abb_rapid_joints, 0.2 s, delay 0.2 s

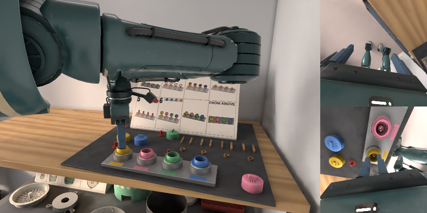R joints 22 85 -32 128 -100 84 -42, 319 -357 886, 0 1 -100, -99 13 0, 21. L joints 98 37 -79 111 -78 103 -105, 398 124 1057, 0 0 -100, 0 -100 0, 110. Torso joints 380. Base. Camera -245 -308 1141, 93 -27 -26, -28 -96 -1
T_ROB_R: MoveAbsJ [21.5,85.2,-32.2,127.7,-99.6,84.2,-42.1], vmax, fine, tool0;
T_ROB_R: g_MoveTo 20.7;
T_ROB_L: MoveAbsJ [98.0,37.3,-78.7,110.8,-78.0,102.6,-104.5], vmax, fine, tool0;
T_ROB_L: g_MoveTo 110.0;
Set_torso [379.8];
Set_base [0.0,0.0,0.0];

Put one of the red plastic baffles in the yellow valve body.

T_ROB_R: MoveAbsJ [22.6,84.6,-31.5,127.5,-98.9,85.9,-42.2], vmax, fine, tool0;
T_ROB_R: g_MoveTo 27.5;
Set_base [-0.1,0.0,0.0];
